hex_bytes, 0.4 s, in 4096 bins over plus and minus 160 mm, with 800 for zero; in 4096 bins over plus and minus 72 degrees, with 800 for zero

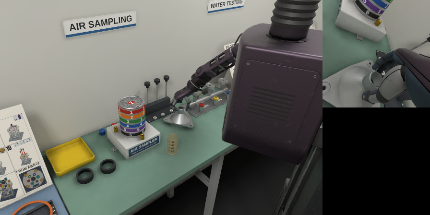R 101 637 974, 0 100 0, -100 0 -7, 46, tips 12 10 105, 20 69 105, 5 69 105, -9 34 55, -18 33 50. Base. Camera 1487, 1 54 84, 100 -1 0

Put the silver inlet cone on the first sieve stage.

800800800800800800A3480184E8018007AB8018007B1801800800800800800800800800800
